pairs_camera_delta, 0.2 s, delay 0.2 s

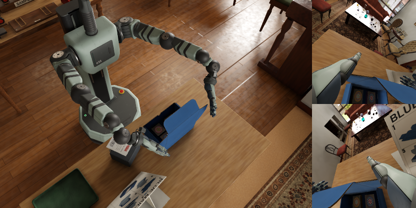R 34 150 1112, 73 -39 56, 39 91 12, 23, tips 47 87 62, 22 121 82, 4 126 89, -15 122 82. L 223 7 1207, -71 68 -15, -64 -73 -24, 26, tips 47 -87 62, 22 -121 81, 4 -129 86, -15 -122 82. Base. Camera 2017, 1 -54 -84

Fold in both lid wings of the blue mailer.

R: position x=-1 y=-1 z=+2 grip=+1 thumb thumb_x=+0 thumb_y=+0 thumb_z=+0 index index_x=+0 index_y=+0 index_z=+0 middle middle_x=+0 middle_y=+3 middle_z=-4 ring ring_x=+0 ring_y=+0 ring_z=+0 | L: position x=-2 y=+0 z=+0 grip=-1 index index_x=+0 index_y=-1 index_z=-1 middle middle_x=+0 middle_y=+1 middle_z=+0 ring ring_x=+0 ring_y=+0 ring_z=+0 | base forward=+0 left=+0 turn_left=+0.0
